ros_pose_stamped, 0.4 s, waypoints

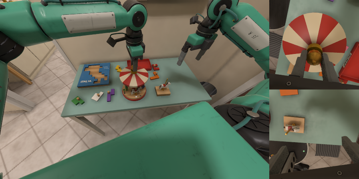R 385 -431 239, 0 0 -100, 0 -100 0, 110. L 467 -162 216, 0 0 -100, 99 -11 0, 29. Camera 124 -29 517, 55 -22 -81, -37 -93 0
right_pose: {position: {x: 0.3855, y: -0.4308, z: 0.2386}, orientation: {x: -1.000, y: 0.000, z: 0.001, w: 0.001}}
right_gripper: {position: 0.1100}
left_pose: {position: {x: 0.4669, y: -0.1616, z: 0.2157}, orientation: {x: -0.744, y: -0.668, z: 0.001, w: 0.003}}
left_gripper: {position: 0.0287}

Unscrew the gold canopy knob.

right_pose: {position: {x: 0.3847, y: -0.4311, z: 0.2387}, orientation: {x: -1.000, y: 0.000, z: 0.000, w: 0.000}}
left_pose: {position: {x: 0.4669, y: -0.1615, z: 0.2167}, orientation: {x: -0.719, y: -0.695, z: 0.000, w: -0.001}}
left_gripper: {position: 0.0260}
